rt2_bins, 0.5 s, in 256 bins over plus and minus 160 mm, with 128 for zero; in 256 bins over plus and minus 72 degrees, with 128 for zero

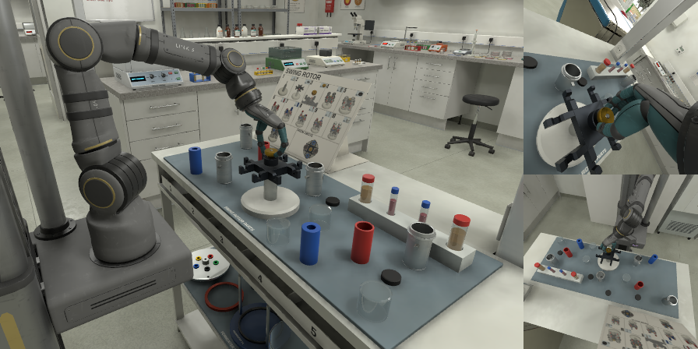R 408 -59 157, -1 0 -100, 47 -88 -1, 25, tips 13 22 104, 18 60 105, 3 59 105. Base. Camera -64 -711 462, 51 75 -42, 83 -56 1

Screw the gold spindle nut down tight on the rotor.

0 129 128 129 128 127 56 222 127 122 130 128 133 129 128 130 129 128 128 128
